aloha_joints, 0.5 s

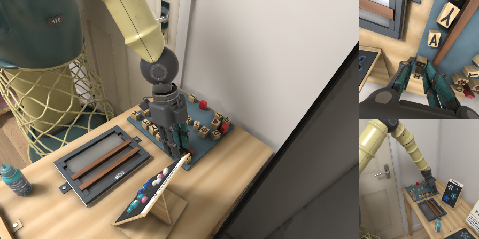R joints 137 -9 11 103 -27 -16 44, 806 -56 49, 34 -2 -94, 7 100 0, 31. Torso joints 555. Camera 1003 -379 536, -37 60 -71, 79 61 10
[2.385, -0.165, 0.194, 1.799, -0.478, -0.271, 0.760, 0.28, 0.555]

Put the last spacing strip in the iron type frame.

[2.375, -0.069, 0.301, 1.733, -0.467, -0.506, 0.720, 0.20, 0.555]
